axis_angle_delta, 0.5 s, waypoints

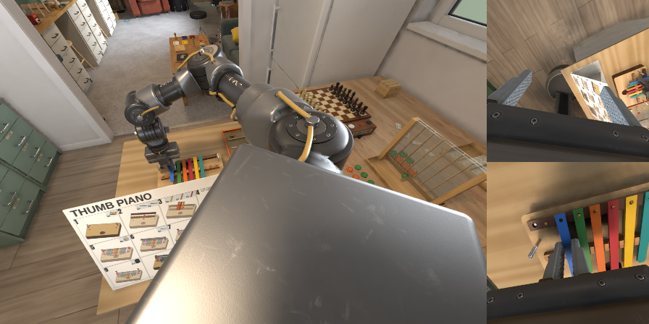R 534 -360 857, 0 -1 -100, -78 -62 0, 13. L 624 108 1250, 0 0 -100, 0 -100 0, 110. Head -66 52. Camera 81 -70 1469, 25 -56 -79, -91 -41 0

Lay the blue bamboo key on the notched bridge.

right position: -0.1 0.1 -0.2; rotation: 0.01 -0.11 0.99 0.1; gripper: 0.0
left position: 0.1 0.0 0.0; rotation: -0.28 0.15 -0.95 0.1
head: 0.1 0.0
